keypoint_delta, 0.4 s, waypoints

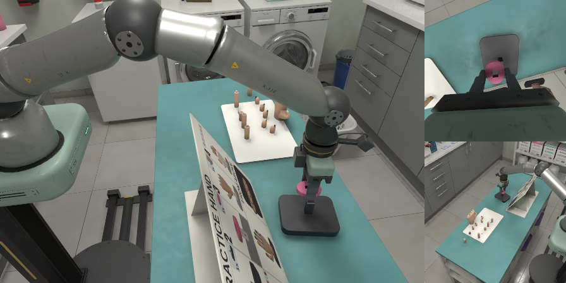R 203 523 450, 0 100 0, -9 0 -100, 43. Base. Camera 623, -3 64 77, 100 5 0

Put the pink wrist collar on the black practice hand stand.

R506512485498500490501500510 B500500500
